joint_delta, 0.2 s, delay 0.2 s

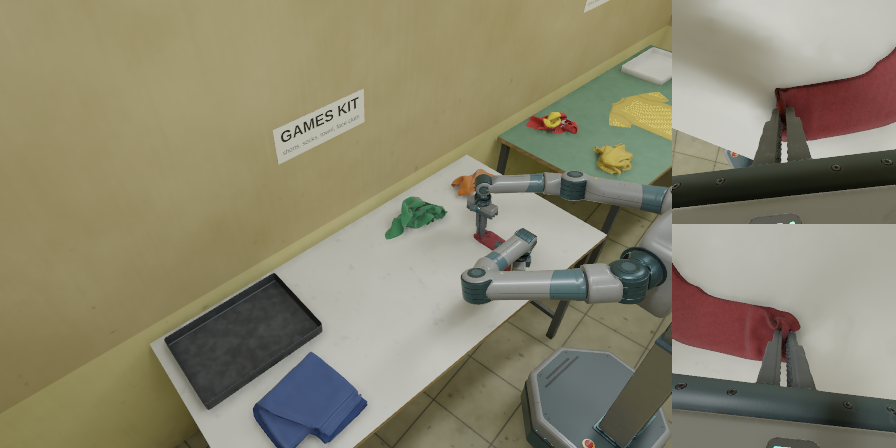R joints 77 -9 -85 34 80 -88 -51, 716 65 16, -11 -1 -99, 99 7 -11, 8. L joints 75 46 -98 129 68 -80 123, 450 187 15, 4 -4 -100, 61 -79 6, 8. Torso joints 699. Base. Camera -200 1450 1625, 60 -40 -70, -60 -80 -6

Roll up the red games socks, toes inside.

R515555477636506516582497 L499501499501500499501497
